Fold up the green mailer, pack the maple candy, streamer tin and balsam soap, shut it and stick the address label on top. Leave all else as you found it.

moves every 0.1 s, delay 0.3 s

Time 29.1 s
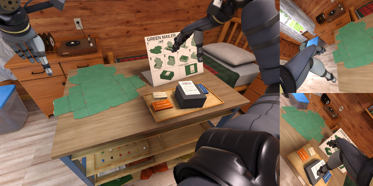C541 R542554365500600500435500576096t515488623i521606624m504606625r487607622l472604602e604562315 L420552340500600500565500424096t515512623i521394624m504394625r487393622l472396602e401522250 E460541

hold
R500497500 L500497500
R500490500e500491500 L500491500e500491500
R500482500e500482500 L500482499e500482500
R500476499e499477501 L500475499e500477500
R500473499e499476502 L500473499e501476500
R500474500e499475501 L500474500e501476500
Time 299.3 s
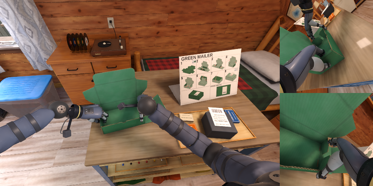C546 R499642353499600510496490599096t515481619i521612621m504613622r488614618l471611598e567624287 L446648338511597521405517473005t515463625i523443624m506443624r490456556l478458551e376587261 E488546

L501527499
L501529499
hold
Ri498485505
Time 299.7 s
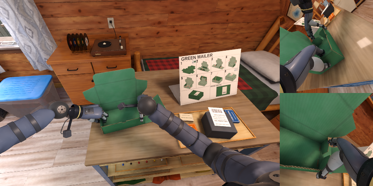C546 R499642353499600509496490599096t515481619i521612620m504613622r488614618l471611598e567624288 L446649339511597522405517473004t515463625i522444624m506444624r490456556l478458551e376587261 E488546

hold
hold
R501510502498500499500 Lt504466484i499508496m500510494
R501508501501500499500i499486504 Lt503470487i499506497m500508496
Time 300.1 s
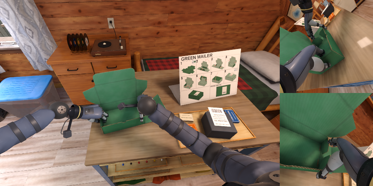C546 R499642353499600509496491599096t515481619i521612620m504613622r488614618l471611598e566624288 L446649339511597522405517473004t515463625i522444624m506444624r490456556l478458551e376587261 E488546

R501506501502500499500 Lt503473489i500504498m499506497r500501500
R500503501503500500500 L501529499t503475490i500503499m499505497
R499502502504500500500i499495501 Lt502476491
R499500502504501500500i500501500 Lt502477492i499503499m500504498
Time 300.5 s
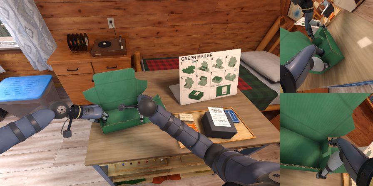C546 R499642352499599512496488599096t515481619i521608622m504613622r488614618l471611598e567625287 L446649339511597523405517473004t515463625i523444624m507444624r490456556l478458551e376587261 E488546

R500499503505501500500i501510497 Lt502478492i499502499
R499499503505500500500i501511496 Lt502479492
Ri501509497 Lt502479493
R499502504 Lm500503498
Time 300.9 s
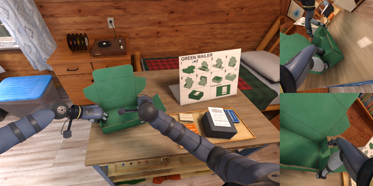C546 R499641351499598519496481598096t515481619i520600624m504613622r488614618l471611598e569626284 L446649339511597522405517473005t514463625i523443624m506443624r490456556l478458551e376587261 E488546

R500503505500500500500
hold
Lt503479493i500501500
R499503504
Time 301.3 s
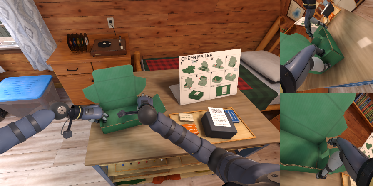C546 R499640351499597524496476597096t515481619i521612620m504613622r488614618l471611598e570626283 L446649339511597522405517473006t514464625i523443624m506443624r490456556l478458551e376587261 E488546

hold
R499504505
R498505507
R498505507
hold
L500526499
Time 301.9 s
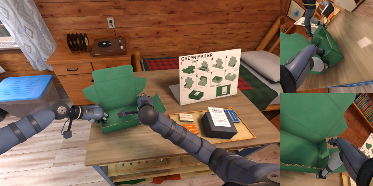C546 R499640351499597525496475597096t515481619i521613620m504613622r488614618l471611598e570626283 L446649338511597522405517473006t514464625i523443624m506444624r490456556l478458551e376587261 E488546

hold
hold
R500495504t500506503i500492504m500492503r500492504l500493505 L501525499494500500500t503476491i500503499m499504498
R501486503t500511505i500488505m500487503r500488504l501490506e500496508 L502524500494499502500t504466485i499508497m499509496
R502481504499499499500i500487504m500488503r500488503l501490506e501494511 L502523500494499502500t505463483i498510496m499511495
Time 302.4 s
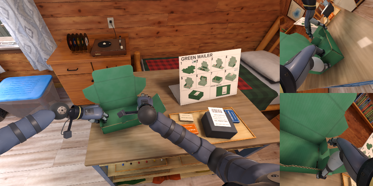C546 R499641352499597525496475597096t515481619i521613620m504613622r488614618l471611598e569626283 L446649339511597522405517473006t514464625i523443624m506444624r490456556l478458551e376587261 E488546

R503483506498498499500t500496498i500491502m500490501r500489501l501492504 L503521500494499502500t505463482
R506489510496497500500i500494500r500494500l500496502 L503520500493500503500m500510494
R508496512495495500500i500495500m500495500r500495500 L503519500494500503500i499509496
R509499513495494499500i500496500m500495500r500495500 L503518500494499503500
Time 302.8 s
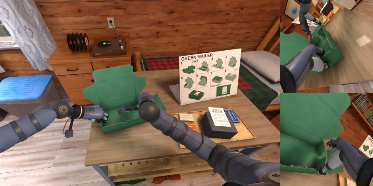C546 R500634352499597525495475597095t515490623i521600625m504600625r488601621l472600604e570624286 L446649339507597521405513472004t514463625i522444624m506444624r490456555l478458551e376586262 E488546

R509501513495494499500t500504501i500499500m500499500l500496502 L504517500494499503500
R508501513495494499500t500515505i500494501m500497500 L504516500495499503500
R508501512495494500500t500506503i500498500m500499500 L504515500495500503500
R508501512495494500500t500507503 L504514500495500503500
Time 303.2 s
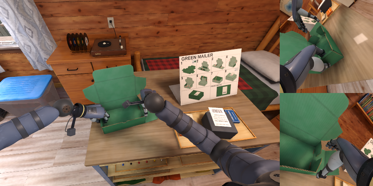C546 R503631354499598518488482598096t515482620i521593625m504593625r488594622l472597606e573622289 L447649338501598518405506471004t514463625i523444623m507444623r490457554l478458551e377584264 E488546

R508504512495494500500t500505501 L504512500495500503500
R505519511494496499500t500509501 L503512500496500502500
R499534509493499498500t500506500
R488536504494500499500t500505500
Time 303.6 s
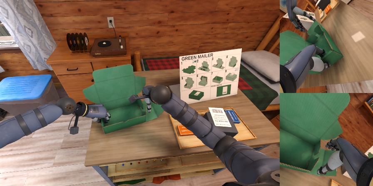C546 R507631358498599512479488597085t515492624i521591626m504592625r488592622l472593608e576618291 L448650338496599516405501470004t514463625i523444623m507444623r490457554l478458551e379583266 E488546

R479528500496500499500t500507501i500496500m500497500
R479516498t501518501i500491501m500494500
R483506498t501501500i500501500m500501500
R485503497t501495499i500505500m500503500
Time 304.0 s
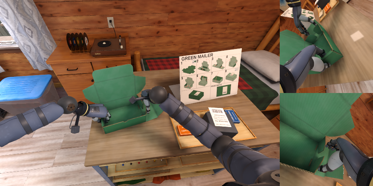C546 R504642360499600503477497597076t515500624i521591625m504592625r488592622l472593608e575619291 L448650338494599514405499469004t514463625i523444623m507444623r490457555l478458551e379582267 E488546

R489501498t501489499i500507499m500503500
R505492502t502492499i501505499e506496504
R523480507
R527467506i501500500
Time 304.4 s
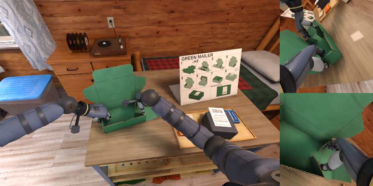C546 R497645358500600502477498597071t514505625i521591626m504592625r488592622l472593608e568621291 L448650338494599514405499469004t514463625i523444623m507444623r490457555l478458551e379582267 E488546

R518461501t500501500i500498500
R508473500499500500500
R501491501t499503500
hold
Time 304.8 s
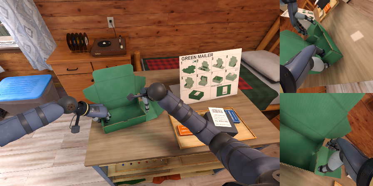C546 R505634359500600502477498597079t516499624i522594625m504592625r488592622l472593608e573618293 L448649338494599514405499470004t514462625i523444623m507444623r490457555l478458551e379582267 E488546

hold
hold
hold
R500501501
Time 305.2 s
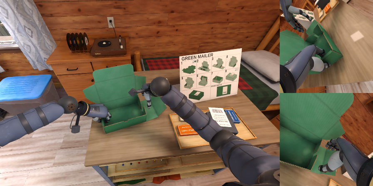C546 R506629358500600502477498597075t515502624i521592625m504592625r488592622l472593608e574616295 L448649338494599515405499470004t515462625i523444623m507444623r490457555l478458551e379582267 E488546

R500500500
R500500500
hold
hold
R500501502500499500500t500502500i500497500m500499500r500499500
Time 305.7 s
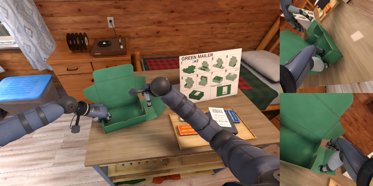C546 R506629358500600502477498597075t515502624i521592625m504592625r488592622l472593608e574616295 L448649338494599515405499470004t515462625i523444623m507444623r490457555l478458551e379582267 E488546

R502500500502493501500t500511500i500489500m500491500r500491500l500492501 L500509498
R504498499504486502500t500514500i500486500m500488500r500488500l500490501 L500507498
R505497498506482503500t500513500i500487500m500488500r500488500l500487501 L500506498
R506496497506481503500t500504500i500495500m500495500r500494500l500494500 L499504498498502500500
R506497496506481503500t500502500i500496500m500495500r500495500l500495500 L498504497
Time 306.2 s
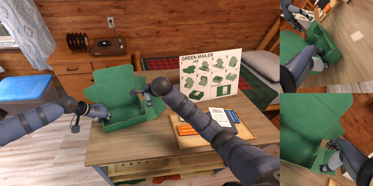C546 R506628357499600503473497596068t515505624i521588625m504589625r488590622l472591608e576616295 L448649338494599514405499470004t515462625i523443624m507444623r490457555l478458551e379582267 E487546

R506497497506482503500t500502500m500496500r500496500 L498504497499502499500
R505497497505482502500t500503500l500498500 L498504497499502499500
R505496496505482502500t500506500i499497500 L497504497499503500500
R505496496505482503500t500501500i499500500 L497504497499503500500
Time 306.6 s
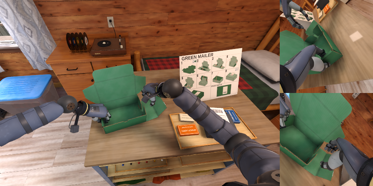C546 R508627356495599510451489587046t515516624i521576625m504578625r488579622l472579609e586613290 L448649337494599514404498471004t515461625i523442624m507443623r490457555l478458551e379582266 E488546

R506497497505481503500t500504500i500498500m500498500 L497504498t504467484i498513495m498512495
R506497498506481503500t500499500i500501500m500499500 L497504498499502499500
R505496497506482503500 L496504498499503500500
R505496497505482503500m500501500 L496504498499503500500
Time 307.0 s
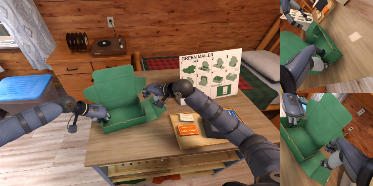C546 R510625354487598516428480567038t515521624i521573625m504575625r488575622l472577609e596609287 L447649337495599514403498474004t515461625i523442624m507443623r490457556l478458551e379582266 E488546

R505497497505482503500 L496504498499502500500
R505497497506482503500 L497506498499502500500
R505497497506481502500 L497508498
R506497497505481502500 L497510498
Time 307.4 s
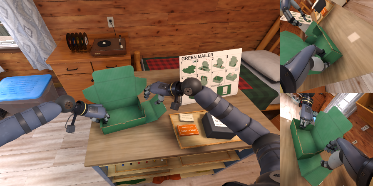C546 R512623353478596519414472543039t515520624i521574625m504574625r488575622l472577609e603604286 L446649337495599514403498478004t515460625i523442624m506442624r490457556l478458551e378582266 E488546

R504497498505483502500 L497512498
R502498500503489502500
L497512498t504466483i499512496
hold
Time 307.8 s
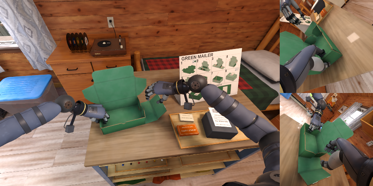C546 R515622352469593520407466516039t515520624i521574625m504574625r488575622l472577609e605601286 L446649337496599514402499479004t515460625i523441624m506443624r490457555l478458551e378583266 E488546

hold
hold
R512511508500493503500t500504500i500497500m500495500r500496500l500495500
R524519515500487507500t500512500i500489500m500488500r500488500l500488500
R530523519499484510500i500489500m500488500r499488500l500488500
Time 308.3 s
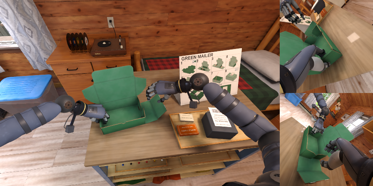C546 R515621352465592519407464506039t515520624i521574625m504574625r488575622l472577609e605601286 L446649337496599515402499479004t515460625i523441624m506443623r490457555l478458551e378583266 E488546

R530523520499483510500t500509500i500490500m500494500r500495500l500495500
R529523519500483510500t500503500m500496500r500496500l500496500
R524524517500484509500t500500501i500499500m500499500
R504532509500489506500t500504499i500498499m500497499
